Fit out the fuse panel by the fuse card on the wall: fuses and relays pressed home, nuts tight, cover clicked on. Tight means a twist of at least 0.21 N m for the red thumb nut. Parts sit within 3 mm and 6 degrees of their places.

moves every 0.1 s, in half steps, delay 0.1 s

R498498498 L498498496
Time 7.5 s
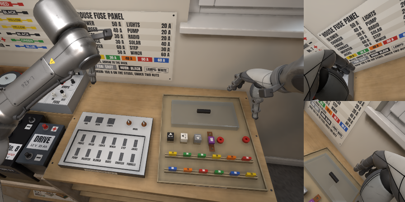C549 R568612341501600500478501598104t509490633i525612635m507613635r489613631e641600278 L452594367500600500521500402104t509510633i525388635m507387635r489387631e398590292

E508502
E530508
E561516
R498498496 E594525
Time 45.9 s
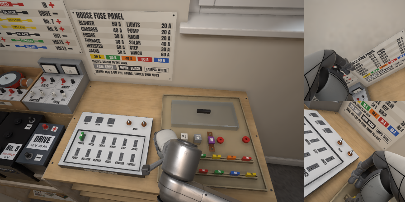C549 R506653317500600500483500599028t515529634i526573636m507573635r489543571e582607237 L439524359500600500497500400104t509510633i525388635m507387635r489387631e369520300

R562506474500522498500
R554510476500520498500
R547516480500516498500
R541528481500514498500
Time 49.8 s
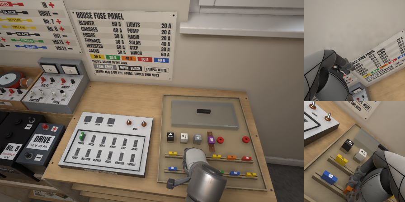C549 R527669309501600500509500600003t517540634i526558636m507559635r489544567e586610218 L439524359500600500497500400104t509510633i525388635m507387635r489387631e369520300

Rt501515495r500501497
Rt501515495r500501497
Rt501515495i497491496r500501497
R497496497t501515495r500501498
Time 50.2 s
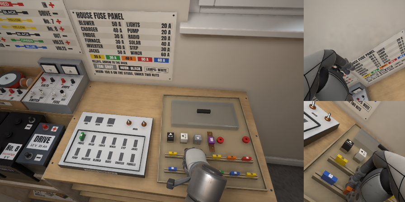C549 R527669309501600500509500600003t517540634i527558636m507559635r489544563e586610218 L439524359500600500497500400104t509510633i525388635m507387635r489387631e369520300

R497488497t501515495
R500480498t501515495r500502499
R498470499t501515495
R492458500500498500500t501515495
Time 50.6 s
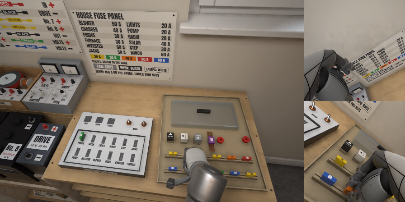C549 R527667309501600500509500600003t517540634i526558636m507559635r489546561e587609219 L440524359500600500497500400104t509510633i525388635m507387635r489387631e369520300

R475438506500488500500t501515495e513472536
R458428515500478500500t501515495
R447448520500474500500t501515495
R441478521498472500500t501515495
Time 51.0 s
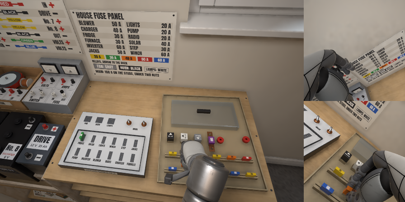C549 R523656310501600500500500600002t517540634i526558636m507559635r489547560e589604225 L440524359500600500497500400104t509510633i525388635m507387635r489387631e369520300

R437494520498472500500t500515495
R434496523500470500500t500515495
R430498524502468501500t500515495
R428498524500466502500t500515495
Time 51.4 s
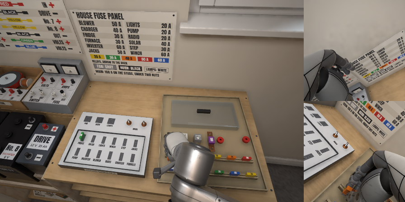C549 R510653315502600499480501598002t517539634i526558636m507559635r489547560e585605235 L440524359500600500497500400104t509510633i525388635m507387635r489387631e369520300

R426496525500464500500t500515495e473490563
R424498525500464500500t500515495
R421498524500462502500t500515495
R417500523500462502500t500515495
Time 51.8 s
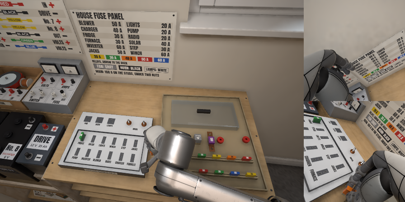C549 R495653321502600500455501589002t517540634i526558636m507559635r489547560e579604248 L439524359500600500497500400104t509510633i525388635m507387635r489387631e369520300

R418496525500462502500t500515495
R418494525500462502500t500515495
R420492526500464502500t500515495
R420494526500464502500t500515495
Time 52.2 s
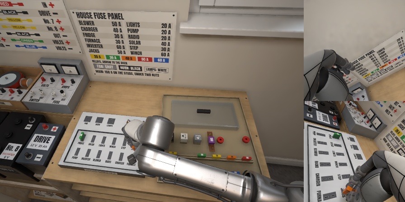C549 R477653326502600500432501573002t517540634i526558636m507559635r489547560e570602261 L439524359500600500497500400104t509510633i525388635m507387635r489387631e369520300

R422496526500464502500t500515495i498492497
R424496525500466502500t500515495
R428496524500468500500t500515495
R431496522500470500500t500515495
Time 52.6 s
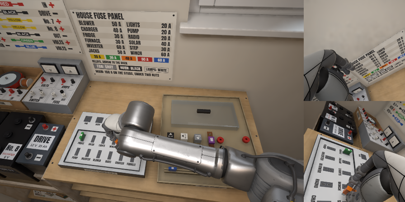C549 R461653332501600500415501553002t517540634i526558636m507559635r489547560e559597275 L439524359500600500497500400104t509510633i525388635m507387635r489387631e369520300

R435496519502472501500t500515495
R438498518502474501500t499515495
R442498517500476502500t499515495
R446498516500480502500t499515495
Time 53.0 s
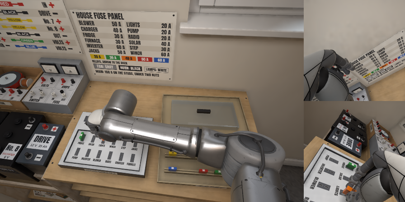C549 R447653337501600501406501534002t517540634i526558636m507559635r489547560e546593285 L439524359500600500497500400104t509510633i525388635m507387635r489387631e369520300

R450502513500482502500t499515495
R453510512499484504500t499515495
R462520512500486506500t499515495
R473526509500490506500t499515495
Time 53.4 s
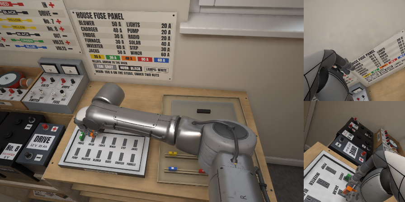C549 R436654340499600500402499520002t517540634i526558636m507559635r489547560e534590290 L439524359500600500497500400104t509510633i525388635m507387635r489387631e369520300

R487522505t499515495e476506504
R496518501t499515495
R501514498500500502500t499515495
R501512496t499515495
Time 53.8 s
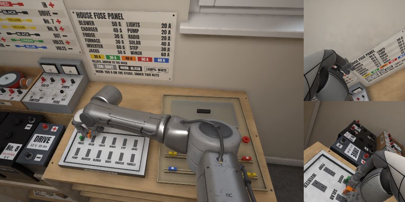C549 R432659342497600499401497515002t517540634i526558636m507559635r489547560e529592291 L439524359500600500497500400104t509510633i525388635m507387635r489387631e369520300

R500508498t499515495
R500504498502500500500t499515495
Rt499515495
Rt499515495
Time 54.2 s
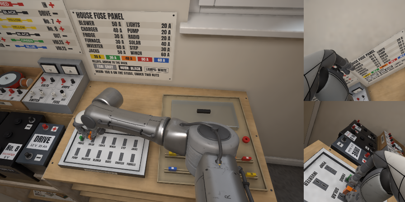C549 R432661342496600500401496515002t517540634i526558636m507559635r489547560e529593290 L439524359500600500497500400104t509510633i525388635m507387635r489387631e369520300

Rt499515495
Rt499515495
Rt498515495
Rt498515495
R501498496t498515495
R503498495t498515495
Rt498515495
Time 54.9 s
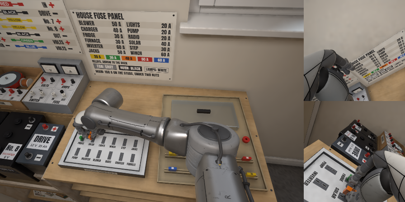C549 R432662342496600500401496515002t517540634i526558636m507559635r489547560e529593290 L439524359500600500497500400104t509510633i525388635m507387635r489387631e369520300

Rt498515495
Rt498515495
Rt498515495
R501500498t498515495
R504502499499502504500t498515495
R504502499t498515495
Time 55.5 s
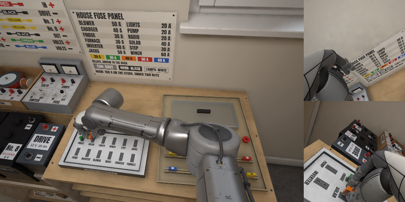C549 R432662342496600500401496515002t517540634i526558636m507559635r489547560e529593290 L439524359500600500497500400104t509510633i525388635m507387635r489387631e369520300

R502502500t498515495i499493498
R500502498t498515495
R500504498t498515495
Rt498515495i498493497
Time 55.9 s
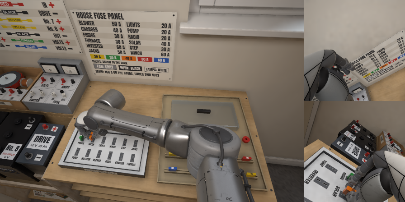C549 R432663342494600500401494516002t517540634i527558636m507559635r489547560e530594290 L439524359500600500497500400104t509510633i525388635m507387635r489387631e369520300

R501502498t498515495
R501502498t498515495
R501504496t498514495
R501504496t498514495
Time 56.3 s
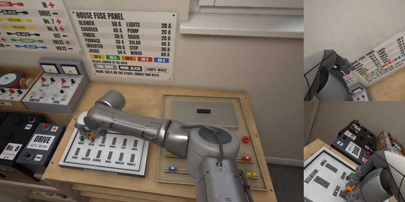C549 R432663342494600500401494516002t517540634i526558636m507559635r489547560e529595289 L439524359500600500497500400104t509510633i525388635m507387635r489387631e369520300

R501504496t497514495
R501504498t497514495
Rt497514495
Rt497514495
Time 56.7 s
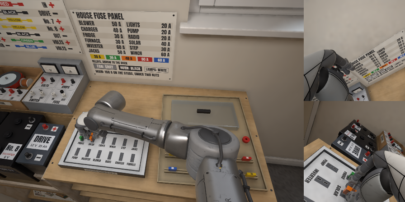C549 R432664342494600500401494516002t517540634i526558636m507559635r489547560e529595289 L439524359500600500497500400104t509510633i525388635m507387635r489387631e369520300

Rt497514495
Rt497514495
R501502498t499522491i497489496m499490495
R501504498t500528487i496486494m498487493
R501506498t500529487
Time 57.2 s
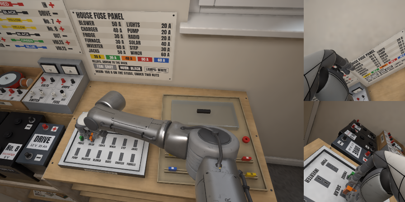C549 R432664342494600500401494516002t517540634i526558636m507559635r489547560e529595289 L439524359500600500497500400104t509510633i525388635m507387635r489387631e369520300

R501508498t500528488i496485494m498486493
R501510498t499528488m500486493
R501510498t499528488
R501512498t499529487m501487493
